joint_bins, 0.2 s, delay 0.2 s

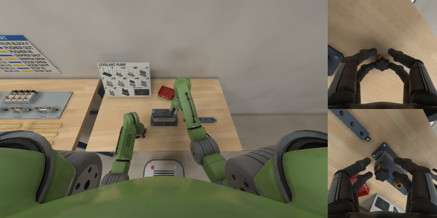R joints -16 -17 66 65 63 -151 -59, 460 -91 189, -1 0 -100, -74 67 0, 48, tips 19 -32 147, 18 32 147, -18 32 147, -18 -32 146. L joints -3 -35 43 86 142 116 95, 352 181 32, 0 0 -100, -65 76 0, 22, tips 19 19 146, 18 -19 146, -18 -22 147, -18 22 147. Torso joints 829. Base. Head 0 60. Camera 99 0 839, 50 0 -87, 0 -100 0

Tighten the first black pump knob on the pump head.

129 134 128 123 132 123 60 96 128 128 128 128 128 128 128 128 128 128 128 128 128 127 130 130 126 132 126 44 128 128 128 128 128 128 128 128 128 128 128 128 124 128 128 128 128 128
